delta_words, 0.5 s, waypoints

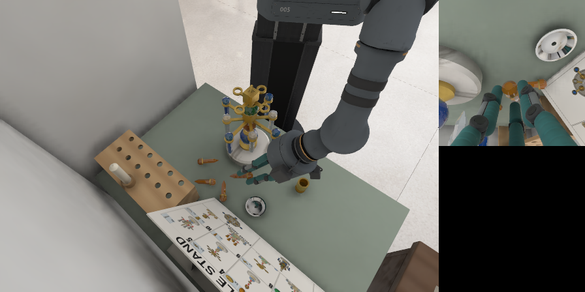R 35 638 274, -57 82 9, 34 33 -88, 26. Base. Camera 706, -6 86 50, 100 7 0

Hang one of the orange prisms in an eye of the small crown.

R right 19 up 142 near 28 tipright 5 close 3 B500500500
